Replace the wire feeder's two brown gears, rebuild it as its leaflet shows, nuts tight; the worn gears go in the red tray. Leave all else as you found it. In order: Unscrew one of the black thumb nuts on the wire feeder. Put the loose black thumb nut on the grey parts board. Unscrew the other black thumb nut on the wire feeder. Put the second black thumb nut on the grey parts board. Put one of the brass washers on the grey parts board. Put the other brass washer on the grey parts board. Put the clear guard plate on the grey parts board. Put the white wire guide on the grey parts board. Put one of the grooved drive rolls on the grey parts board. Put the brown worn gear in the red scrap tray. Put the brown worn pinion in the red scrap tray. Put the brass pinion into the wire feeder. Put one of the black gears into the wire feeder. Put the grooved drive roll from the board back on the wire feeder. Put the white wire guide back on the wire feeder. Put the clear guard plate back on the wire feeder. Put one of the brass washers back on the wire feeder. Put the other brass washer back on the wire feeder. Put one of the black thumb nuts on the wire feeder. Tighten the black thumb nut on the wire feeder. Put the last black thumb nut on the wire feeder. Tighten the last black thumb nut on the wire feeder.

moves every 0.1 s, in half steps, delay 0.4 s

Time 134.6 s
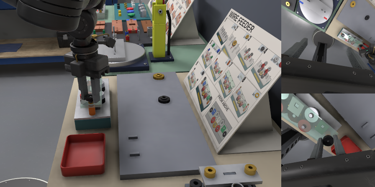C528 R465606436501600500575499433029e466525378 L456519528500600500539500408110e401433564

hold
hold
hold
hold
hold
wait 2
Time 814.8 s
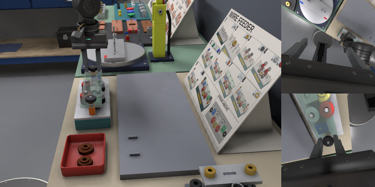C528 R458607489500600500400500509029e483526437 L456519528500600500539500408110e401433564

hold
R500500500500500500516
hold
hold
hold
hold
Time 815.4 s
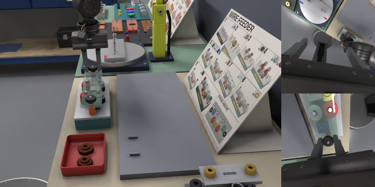C528 R458607489500600500401500485029e484526437 L456519528500600500539500408110e401433564

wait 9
R500500500500486500500
R498500501500462500500
R498500501500442500500
R498498501500436500500
R500498500500434500500
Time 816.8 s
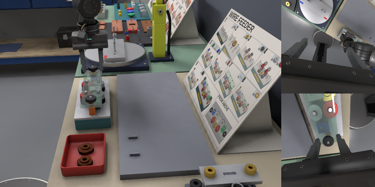C528 R458607489500600500402500482045e484526437 L456519528500600500539500408110e401433564

R500500500500434500500
R500500500499448498500
R500500500499474498500
hold
hold
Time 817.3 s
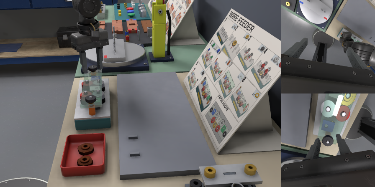C528 R458607489500600500426500433045e484525437 L456519528500600500539500408110e401433564

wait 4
R501500502500500500460
R501500502500500500460
R500500500500500500460
R500500500500500500462
hold
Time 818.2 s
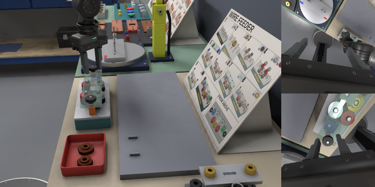C528 R458607489501600500434500425045e484525438 L456519528500600500539500408110e401433564

hold
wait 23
R500500500500504500500
R500500500500514500500
R500500500500520500500
R500500500500524500500
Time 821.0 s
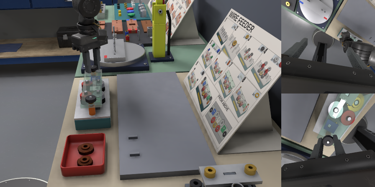C528 R458607489500600500434500425028e484525438 L456519528500600500539500408110e401433564

R500500500500526500500
R500500500500526500500
R500500500500524500500
R500500500500518500500
R500500500500514500500
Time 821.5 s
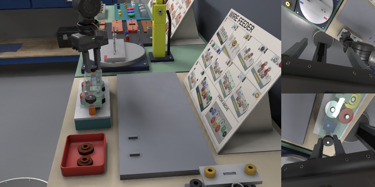C528 R458607489500600500424500435028e484525438 L456519528500600500539500408110e401433564

R500500500500512500500
R500500500502512499500
R500500500500498500500
hold
hold
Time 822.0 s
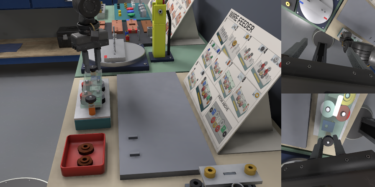C528 R458607489500600500416500445028e484526438 L456519528500600500539500408110e401433564

hold
hold
R500500500500498500516
hold
hold
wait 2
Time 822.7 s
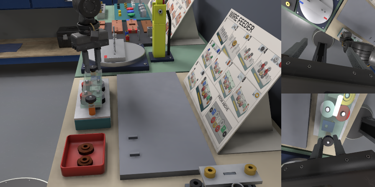C528 R458607489500600500417500445028e484526438 L456519528500600500539500408110e401433564

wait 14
R500490500
R500478500e506470504
R500460500e510438509
R500446500500500500516e510414511
R504438492e508404499
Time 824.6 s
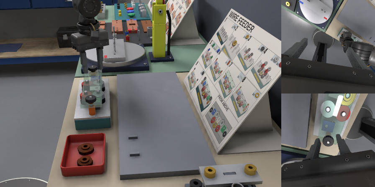C528 R458606489500600500417500444044e484525438 L456519528500600500539500408110e401434564

R508436482500500500532e505400485
R512436474e500398477
R513438472500500500527e493400475
R515438469e487402471
R514440467499500503509e485416463
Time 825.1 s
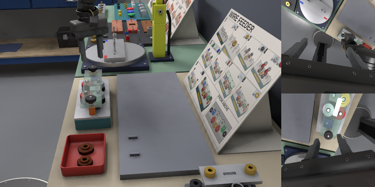C528 R459593487501600500417501444063e486505438 L456519528500600500539500408110e401433564

R517442464
R518450460500500500508
R519454457500500500500
R519458459500500500503
R516466469
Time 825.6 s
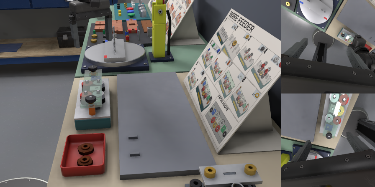C528 R463578479500600500417500444099e483482429 L456519528500600500539500408110e401433564

R510478481
R504490492
hold
hold
hold
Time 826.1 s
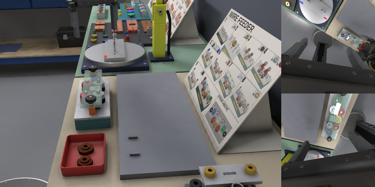C528 R467568470500600500417501444110e480476416 L456519528500600500539500408110e401433564

hold
hold
hold
hold
hold
hold
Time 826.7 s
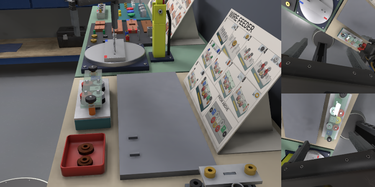C528 R467568470500600500417500444110e480476415 L456519528500600500539500408110e401433564

hold
hold
hold
hold
hold
